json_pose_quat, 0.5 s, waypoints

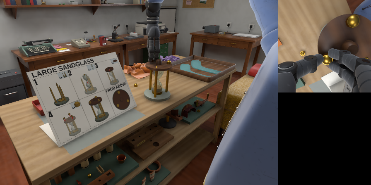R 686 -185 219, 1 0 -100, -83 56 0, 10, tips 0 -14 176, 15 17 177, -15 21 177. Base. Camera 25 578 493, 63 -64 -44, -71 -70 -1
{"arm": {"position": [0.686, -0.185, 0.219], "rotation": [0.003, -0.469, 0.883, 0.000], "gripper": 0.010, "thumb": [0.000, -0.014, 0.176], "index": [0.015, 0.017, 0.177], "middle": [-0.015, 0.021, 0.177]}, "base": [0.000, 0.000, 0.000]}

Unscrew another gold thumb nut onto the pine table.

{"arm": {"position": [0.683, -0.183, 0.217], "rotation": [0.002, -0.754, 0.657, 0.000], "gripper": 0.000, "thumb": [0.000, 0.000, 0.170], "index": [0.015, 0.008, 0.174], "middle": [-0.015, 0.010, 0.174]}}
